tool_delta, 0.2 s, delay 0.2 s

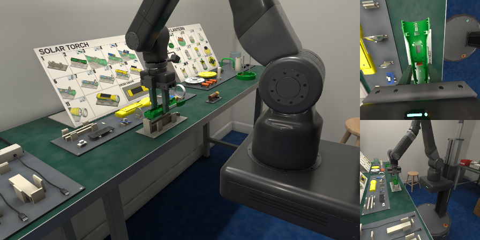R -81 300 774, 0 100 0, 80 0 -60, 40. Base. Camera 370, -2 41 91, 100 5 0

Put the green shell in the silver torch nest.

R499499507500500500490 B500500500
